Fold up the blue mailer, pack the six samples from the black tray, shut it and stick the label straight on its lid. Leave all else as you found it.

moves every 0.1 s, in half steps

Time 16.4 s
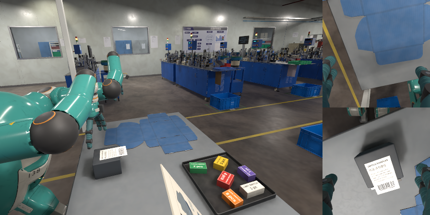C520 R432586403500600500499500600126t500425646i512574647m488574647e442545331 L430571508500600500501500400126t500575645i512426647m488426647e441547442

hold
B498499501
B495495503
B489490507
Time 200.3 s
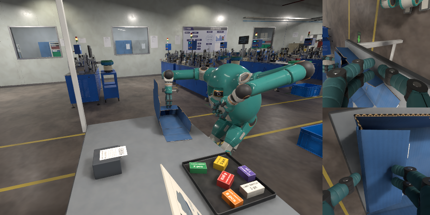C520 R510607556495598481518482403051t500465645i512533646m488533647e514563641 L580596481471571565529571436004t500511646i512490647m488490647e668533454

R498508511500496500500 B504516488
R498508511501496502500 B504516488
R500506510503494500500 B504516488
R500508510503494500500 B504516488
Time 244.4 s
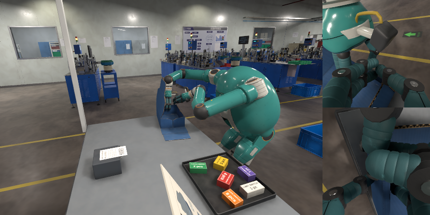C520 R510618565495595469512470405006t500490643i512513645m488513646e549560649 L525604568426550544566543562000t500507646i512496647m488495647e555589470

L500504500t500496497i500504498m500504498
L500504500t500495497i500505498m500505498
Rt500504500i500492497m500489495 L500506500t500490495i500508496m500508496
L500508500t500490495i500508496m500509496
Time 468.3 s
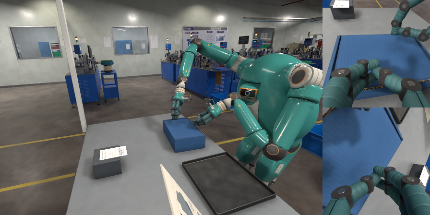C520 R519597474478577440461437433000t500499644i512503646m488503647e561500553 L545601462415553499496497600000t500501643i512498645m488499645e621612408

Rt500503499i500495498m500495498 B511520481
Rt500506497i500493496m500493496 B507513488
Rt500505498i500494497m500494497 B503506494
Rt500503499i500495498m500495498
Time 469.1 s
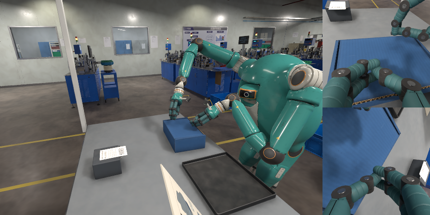C520 R516597473476577441458437435000t500499643i512503646m488503647e561500551 L542601460415553502500497600000t500501643i512498645m488499645e616612403

Rt500504498i500494497m500494497
Rt500509495i500490495m500491495
Rt500507496i500492496m500492496
Rt500507496i500491496m500491496
Rt500509495i500489495m500490495
hold
Rt500508496i500491496m500491496
Rt500507496i500492496
Rt500507497m500492496
Rt500506497i500493496m500493496
hold
Rt500505498i500494497m500494497
Rt500507496i500492496m500492496
Rt500508496i500491496m500491496
Rt500507496i500492496m500492496
Rt500508496i500491496m500491496
Rt500507497i500492496m500492496
hold
Rt500505498i500493497m500493497
Rt500504498i500494497m500494497
Rt500503499i500495498m500495498
Rt500502499i500496498m500496498
hold
Rt500501499i500497498m500497498
Rt500502499i500495498m500496498
Rt500505498i500493497m500493497
Rt500508496i500491496m500491496
Rt500505498i500493497m500493497
Rt500502499i500496498m500496498 L499498498498500501500t500486492i500510495m500512494
R498500501500498500500 L491494492494502502500t500485491i500511494m500513493
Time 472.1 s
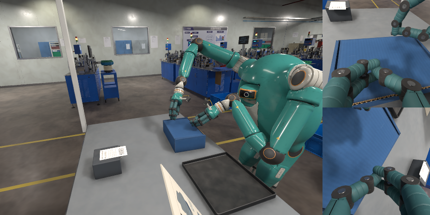C520 R516597473476577441458437435000t500500643i512503646m488503646e561500550 L542600460415553502500497600000t500501643i512498645m488499645e616612402

R498498504500496500500t500501499 L482488483486506505500m500512493
R496496505501492502500t500503498i500495497m500495497 L471482472479508508500t500493495i500505497m500506496
R496496505500490503500t500504498i500494497m500494497 L464478465473510510500t500504501i500497501m500496500
R495498506500490503500t500509495i500491495m500491495 L459476461471510512500t500514502i500488502m500487501e467468452
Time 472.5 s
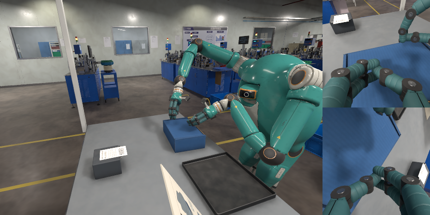C520 R516597474478577440462437433000t500499643i512503646m488502646e561501553 L536597454412548499506512599000t500502643i512497645m488497645e611609396

R496498508501490502500t500511494i500489494m500489494 L457480462470510510500t500510502i500492502m500491501e470464450
R496496505500490500500t500510495m500490495 L458482464470510510500t500514502i500488501m500488501e479466451
R496494505498490501500t500512494i500488494m500488494 L461484464471510512500t500506501i500495501m500495501e484468452
R496498508500490503500t500511494i500489494m500489494 L463492463471512512500t500508500i500492500m500492500
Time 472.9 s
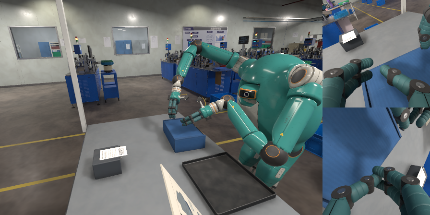C520 R515596475482577439468436430000t500501643i512502646m488502646e561503556 L527592446408540496511534593013t500516646i512486646m488486646e606601386

R498496507500490503500t500508496i500491496m500491496 L461494464471512512500m500495500
R496496505500490500500t500507496i500492496m500492496 L461496464471510512500t500505500i500494500m500494500
R495498506500490500500 L463500463470510513500
R495496506501490502500t500506497i500493496m500493496 L463502463470512513500i500498500m500498500e500466453
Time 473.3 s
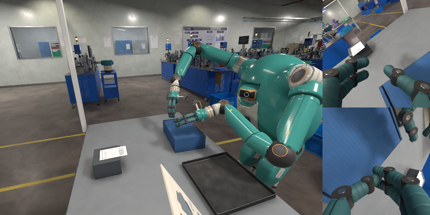C520 R514595476486577437474436428000t500501643i512502646m488502646e561505558 L519592438405531496514555582024t500521645i512480647m488480646e605595376

R498496507501490502500i500492496m500492496 L464504462470512510500e499464456
R496496505500490503500 L464504462470510510500e501466462
R496496505500490503500t500507496i500491496m500491496 L464502462471510512500e504468465
R496496505500490500500m500492496 L464506462471512512500e505470466
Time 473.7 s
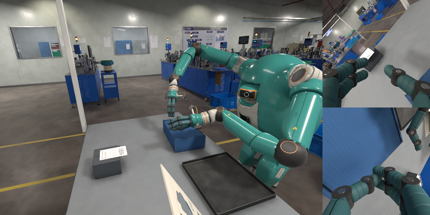C520 R513594478489577437481436426000t500500643i512502646m488502646e561507560 L511592430403522497515573566025t500522646i512479647m488479646e606588368

R495496506500490500500 L464506462471512512500e505472469
R495496506500490503500t500506497i500492496 L461506464471510512500e502474476
R495496506500490503500 L459506465471510512500
R496496505501490502500 L458506467470510510500
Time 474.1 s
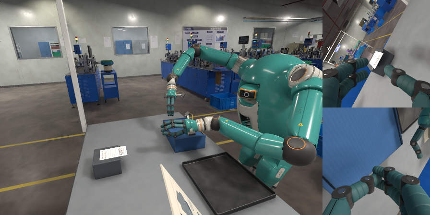C520 R512593479493576436487436425000t500500643i512502646m488502646e561508561 L502593422401514501513587547026t500522646i512479647m488479646e606582363

R496498505500490500500i500493496 L457510469470512510500
R496496505498490501500t500506497 L455508473471512512500
R498496507500490503500 L453510477473510510500
R496494505501490502500t500507496i500492496 L450512480474508509500e482490509
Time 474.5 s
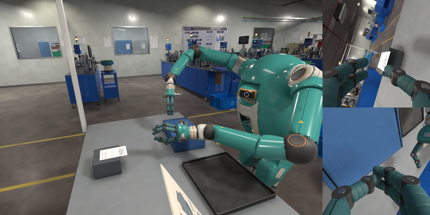C520 R512592480497576435493435424000t500500643i512502646m488502646e561510562 L492595416400507507508596526026t500522646i512479647m488479646e604580362

R496496505501490502500i500491496 L448518481479508508500e478496514
R496498505498490501500m500491496 L444522482482508509500
R496498508498490501500t500508496 L441530481482506506500
R495494506501492502500t500507496 L438530481482506506500
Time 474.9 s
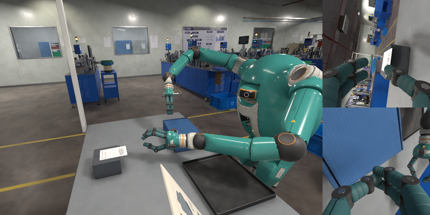C520 R511592482501576435500435424000t500500643i512502646m488502646e560512563 L480600412401502512503599511026t500522646i512479647m488479646e600581367

R496496505501492502500t500506497i500493496m500493496 L441534481483506508500e475520546
R497498502501492502500t500505498i500493497m500493497 L454532485486506505500
Rt500506497 L470522493491504502500
R500500500500498500500 L486510495
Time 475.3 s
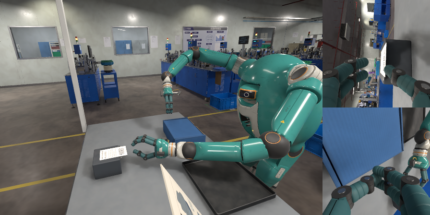C520 R510591482503577436504436423000t500500643i512502646m488502646e560512562 L470606410401500516500600501026t500522646i512479647m488479646e595584375

Rt500503498i500495497m500495497
Rt500502499i500496498m500496498
R500500500t500503499i500495498m500495498
Rt500508496i500491496m500491496
Rt500506497i500493496m500493496
Rt500502499i500496498m500496498
hold
Rt500504498i500494497m500494497
Rt500505498
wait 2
Rt500503498i500495497m500495497
Rt500502499i500495498m500495498
Rt500503498i500494497m500495497
Rt500507496i500491496m500492496
Rt500506497i500492496
Rt500508496i500491496m500491496
hold
Ri500492496m500492496
Rt500505498i500494497m500494497
hold
Rt500504498
Rt500503499i500495498m500495498
hold
Ri500496498m500496498
Rt500500501i500498499m500498499
Rt500499501
Rt500498501i500499499m500499499
Rt500495502i500501500m500501500
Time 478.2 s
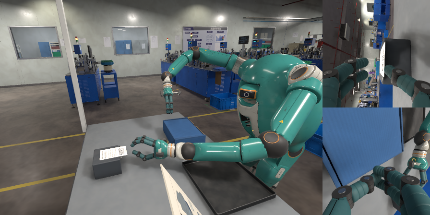C520 R510591482504577436504436423000t500500644i512503647m488503647e560513562 L470606409401500516500600500026t500522646i512479647m488479646e595584376

Rt500496502i500500499m500500499
Rt500501499i500496498m500496498
Rt500503498i500494497m500494497
Rt500506497i500492497m500492497
Rt500508496i500491496m500491496 L498502501
L496506501498500501500
Rt500503499i500495498m500495498 L493508500
Rt500502499i500496498m500496498 L492508499
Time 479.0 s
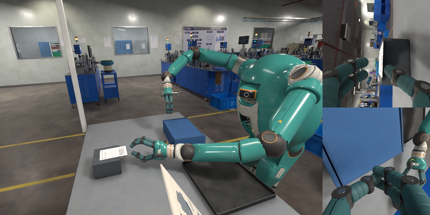C520 R510591482504577436504436423000t500500643i512502646m488502646e560513562 L469607409401500516500600500026t500522646i512479647m488479646e594584377

L490506500
Rt500501500i500497498m500497498 L490508500
Rt500502499i500496498m500496498 L491508502
Rt500503499i500495498m500495498 L491506502
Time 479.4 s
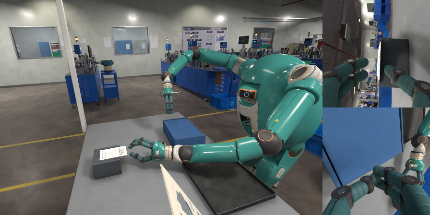C520 R510591482504577436504436423000t500500643i512503646m488503646e560513562 L467609409401500516500600500026t500522646i512479647m488479646e592584379

Rt500504498i500494497m500494497 L488506501
L488504501500502500500
Rt500502499i500496498m500496498 L488504501
Rt500503499i500495498m500495498 L488502501
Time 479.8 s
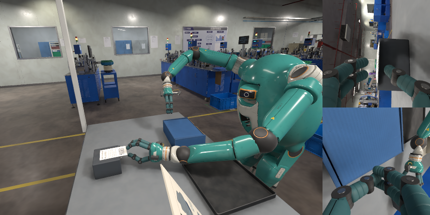C520 R510591482504577436504436423000t500500643i512503646m488502646e560513562 L464610410401500517500600500026t500522646i512479647m488479646e589583382

Ri500495497 L490502503
L490500503
Rt500501499i500497498m500497498 L488502501
L488502501
